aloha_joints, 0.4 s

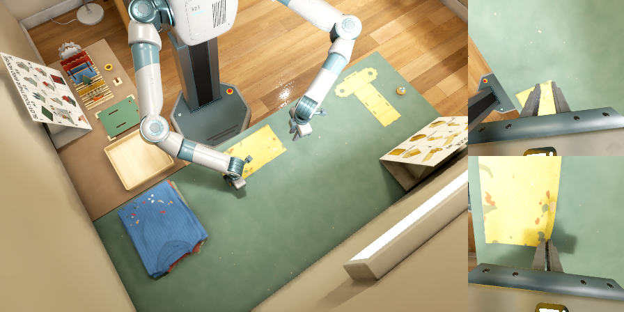R joints 72 26 -99 71 81 -71 -46, 672 -187 14, -5 0 -100, 100 7 -5, 5. L joints 83 30 -101 92 -96 76 -38, 636 153 130, 0 0 -100, 98 -18 0, 28. Torso joints 813. Base. Camera 1029 -387 1452, -31 18 -94, 48 88 1
[1.456, 0.529, -1.765, 1.599, -1.680, 1.320, -0.663, 0.22, 1.258, 0.456, -1.727, 1.246, 1.417, -1.237, -0.808, 0.04, 0.813, 0.000, 0.000, 0.000]

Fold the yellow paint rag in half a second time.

[1.456, 0.529, -1.765, 1.598, -1.680, 1.320, -0.663, 0.22, 1.257, 0.449, -1.725, 1.227, 1.422, -1.237, -0.821, 0.06, 0.813, 0.000, 0.000, 0.000]
